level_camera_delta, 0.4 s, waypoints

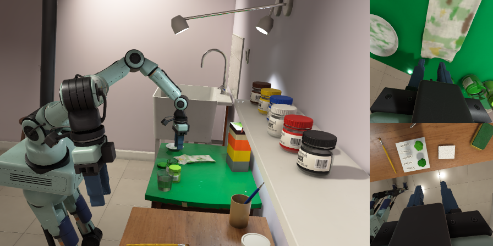R -159 382 679, 18 98 -1, -4 0 -100, 39. L 8 623 1641, -1 100 1, 32 1 -95, 30. Camera 668, 2 29 96, 100 -6 0

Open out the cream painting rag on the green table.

R500500500 L490553518500496500497
